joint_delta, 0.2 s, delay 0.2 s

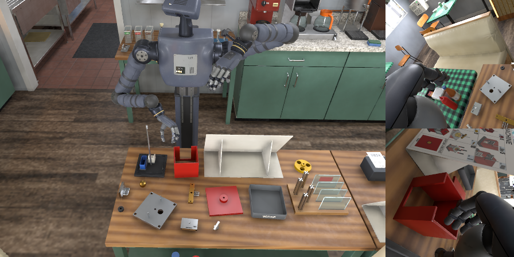R joints 0 33 -35 136 25 -66 -41, 382 -80 933, 54 -7 -84, 14 99 0, 37, tips 15 21 124, 21 73 125, 4 73 125, -13 73 122, -28 75 109. L joints -36 127 67 106 121 -56 7, 490 152 1357, 12 -12 -98, -70 69 -17, 96, tips 15 12 123, 21 -106 124, 4 -106 125, -13 -107 122, -28 -104 102. Torso joints 781. Base. Camera 1528 59 2000, -76 -1 -65, -2 100 1

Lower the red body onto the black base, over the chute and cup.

R619484450362611595348500t500500500i500500500m500500500r500500500l500501500 L501499500502499501501500 B500500500
